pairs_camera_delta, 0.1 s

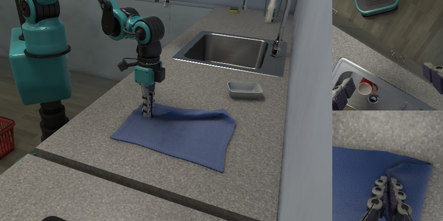R -56 2 906, -4 85 52, 44 -46 78, 2. L -24 -524 1417, -3 86 52, -39 -49 78, 116. Camera 1405, 3 -86 -52

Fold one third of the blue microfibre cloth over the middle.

R: position x=-1 y=-3 z=-3 rotation rx=-0.4 ry=+0.0 rz=+0.0 grip=-1 | L: position x=+0 y=+0 z=-1 rotation rx=+0.1 ry=+0.0 rz=+0.1
